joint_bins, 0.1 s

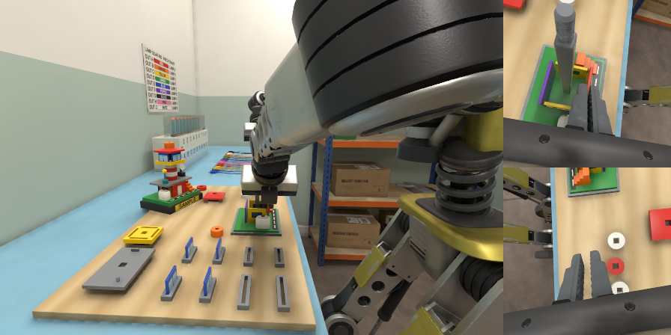R joints 87 72 -92 111 -65 73 -66, 380 -232 126, -8 49 -87, 98 17 0, 10. L joints 86 40 -108 118 -95 33 -12, 356 -8 66, 2 -66 -75, -100 -3 0, 3. Torso joints 380. Base. Camera 349 543 274, 8 -97 -22, -100 -8 0

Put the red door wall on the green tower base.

128 128 128 128 128 128 128 24 129 128 129 129 129 129 128 1 128 128 128 128
